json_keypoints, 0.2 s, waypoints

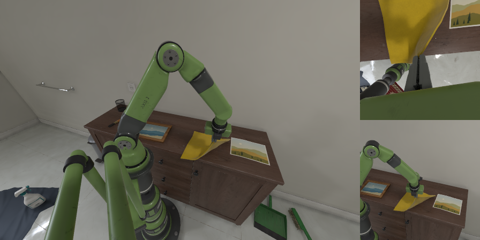R 398 -60 144, 17 23 -96, 79 -61 -1, 2. Camera 38 -400 604, 35 74 -57, 90 -43 0
{"arm": {"points": [377.3, -88.0, 259.2, 389.3, -53.2, 144.5, 406.6, -66.5, 144.4]}}

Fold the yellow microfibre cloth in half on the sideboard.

{"arm": {"points": [351.0, -83.1, 247.8, 359.6, -47.9, 132.9, 376.0, -60.7, 132.1]}}
